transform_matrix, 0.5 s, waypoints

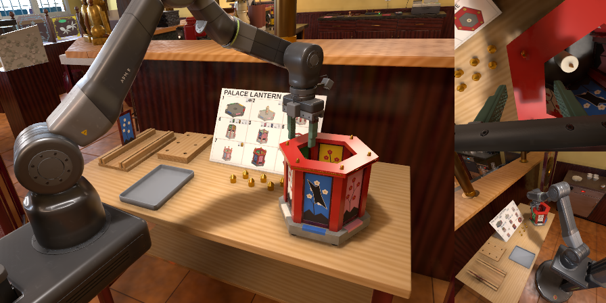R 588 -335 226, 0 0 -100, -39 -92 0, 66. Base. Camera -222 -630 610, 74 51 -44, 54 -84 -7
matrix: 0.919 -0.394 -0.001 0.588 -0.394 -0.919 -0.002 -0.335 0.000 0.002 -1.000 0.226; gripper: 0.066
base: 0.000 0.000 0.000

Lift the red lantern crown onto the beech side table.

matrix: 0.919 -0.394 -0.001 0.588 -0.394 -0.919 -0.002 -0.335 0.000 0.002 -1.000 0.228; gripper: 0.033
